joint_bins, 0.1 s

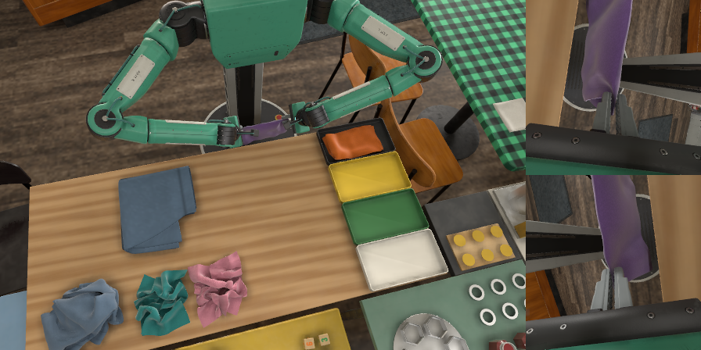R joints 82 45 -112 126 -73 58 -17, 305 -106 78, -51 34 -79, 84 0 -54, 5. L joints 90 38 -122 125 -67 49 -17, 302 81 81, -51 -35 -79, -84 1 54, 8. Torso joints 659. Base. Camera 1034 -239 1293, -39 13 -91, 25 97 3

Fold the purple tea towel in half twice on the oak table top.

128 128 128 128 128 128 128 11 128 128 128 128 128 128 128 14 128 128 128 128
